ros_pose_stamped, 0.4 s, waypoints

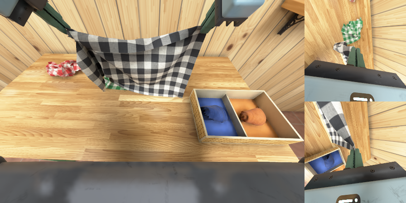R 522 -142 1136, 57 0 -82, 82 0 57, 3. L 518 236 1137, 54 0 -84, 75 -46 48, 2. Base. Head 0 55. Camera 205 0 1242, 57 0 -82, 0 -100 0
right_pose: {position: {x: 0.5221, y: -0.1424, z: 1.1361}, orientation: {x: 0.675, y: 0.674, z: 0.213, w: 0.210}}
right_gripper: {position: 0.0025}
left_pose: {position: {x: 0.5180, y: 0.2363, z: 1.1371}, orientation: {x: 0.818, y: 0.500, z: 0.242, w: 0.149}}
left_gripper: {position: 0.0022}
base: {forward: 0.0000, left: 0.0000, turn_left: 0.000}
head: {pan: 0.001, tilt: 0.960}

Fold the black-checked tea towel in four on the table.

right_pose: {position: {x: 0.5223, y: -0.1415, z: 1.1364}, orientation: {x: 0.680, y: 0.671, z: 0.208, w: 0.209}}
right_gripper: {position: 0.0033}
left_pose: {position: {x: 0.5179, y: 0.2350, z: 1.1382}, orientation: {x: 0.887, y: 0.370, z: 0.254, w: 0.106}}
left_gripper: {position: 0.0034}
base: {forward: 0.0001, left: 0.0000, turn_left: 0.000}
head: {pan: -0.003, tilt: 0.959}
